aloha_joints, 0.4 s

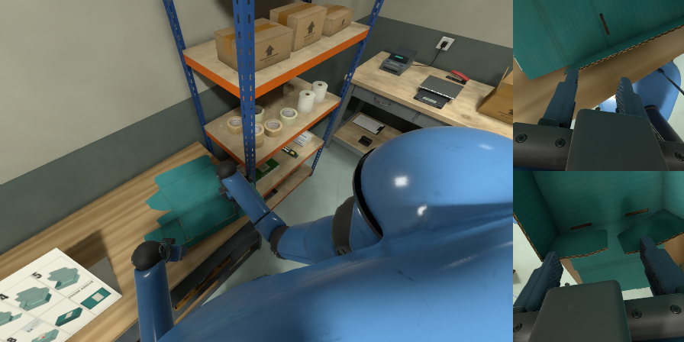R joints -9 12 91 0 -103 -80, 500 -150 85, 0 0 -100, 100 -3 0, 93. L joints -13 -12 120 2 -92 -19, 399 135 105, 26 -9 -96, -52 -85 -6, 46. Torso joints 816. Base. Camera 89 -36 872, 51 -30 -81, -51 -86 0
[-0.225, -0.217, 2.099, 0.032, -1.611, -0.328, 0.49, -0.150, 0.205, 1.592, 0.005, -1.802, -1.393, 0.99, 0.816, 0.000, 0.000, 0.000]

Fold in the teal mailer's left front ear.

[-0.245, -0.228, 2.097, -0.022, -1.582, -0.050, 0.07, -0.150, 0.199, 1.562, 0.002, -1.763, -1.396, 1.00, 0.815, 0.000, 0.000, 0.000]
